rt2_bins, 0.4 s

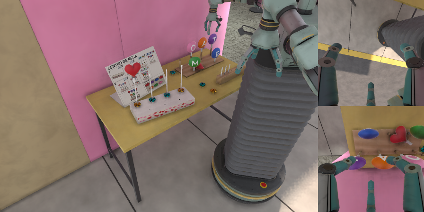R 406 -659 269, 0 0 -100, 97 26 0, 82, tips 0 -49 147, 42 25 147, -42 24 147. L 242 338 545, 0 0 -100, 0 -100 0, 142, tips 0 82 147, 71 -41 147, -71 -41 147. Base. Camera 449 1106 988, 18 -73 -66, -98 -20 -4

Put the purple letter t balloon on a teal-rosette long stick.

0 109 88 114 128 129 131 107 128 128 128 128 128 128 128 128 128 128 128 128 128 128 128 0 128 128 128 128 128 128 128 128 128 128 128 128
